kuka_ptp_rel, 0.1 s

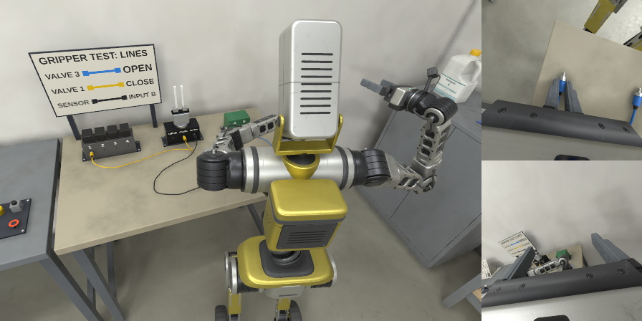R joints 24 58 57 140 -80 86 33, 299 -298 451, 88 47 -7, 45 -86 -24, 110. L joints 65 -9 -73 57 -97 96 -96, 387 -121 15, -39 -15 -91, -35 94 0, 11. Torso joints 384. Base. Camera -490 242 860, 72 -12 -68, -10 -99 7

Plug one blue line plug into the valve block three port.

L: PTP_REL {A1 0.32, A2 0.52, A3 0.24, A4 1.01, A5 0.30, A6 0.47, A7 0.51}
L: GRIP(0.0)
